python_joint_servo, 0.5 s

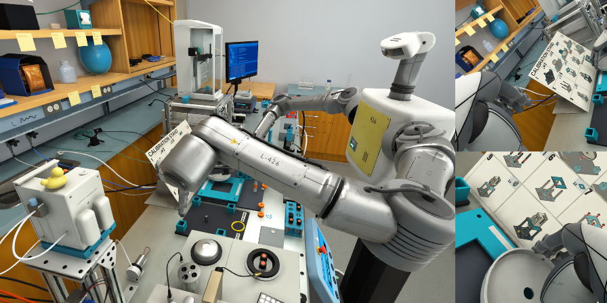R joints 54 58 -78 108 31 -55 74, 667 -222 64, -1 0 -100, 99 13 -1, 104, tips 8 -14 131, 26 118 132, 7 119 133, -12 116 130. L joints 68 73 -50 84 121 -59 -38, 726 335 351, 13 -23 -96, -50 83 -26, 104, tips 9 10 133, 25 -112 135, 6 -113 135, -11 -113 131. Torso joints 856. Base. Camera 577 830 731, 4 -89 -46, -100 -6 3
right.servo_j([0.941, 1.009, -1.356, 1.882, 0.539, -0.959, 1.288])
right.gripper.move(0.104)
right.move_thumb(0.008, -0.014, 0.131)
right.move_index(0.026, 0.118, 0.132)
right.move_middle(0.007, 0.119, 0.133)
right.move_ring(-0.012, 0.116, 0.130)
left.servo_j([1.195, 1.266, -0.877, 1.458, 2.119, -1.035, -0.671])
left.gripper.move(0.104)
left.move_thumb(0.009, 0.010, 0.133)
left.move_index(0.025, -0.112, 0.135)
left.move_middle(0.006, -0.113, 0.135)
left.move_ring(-0.011, -0.113, 0.131)
torso.move(0.856)
base.move(0.000, 0.000, 0.000)

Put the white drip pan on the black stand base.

right.servo_j([1.022, 0.734, -1.362, 1.814, 0.506, -1.210, 1.445])
right.gripper.move(0.101)
right.move_thumb(0.007, 0.020, 0.133)
right.move_index(0.023, 0.091, 0.138)
right.move_middle(0.007, 0.100, 0.135)
right.move_ring(-0.010, 0.105, 0.133)
left.servo_j([1.195, 1.268, -0.876, 1.459, 2.121, -1.036, -0.671])
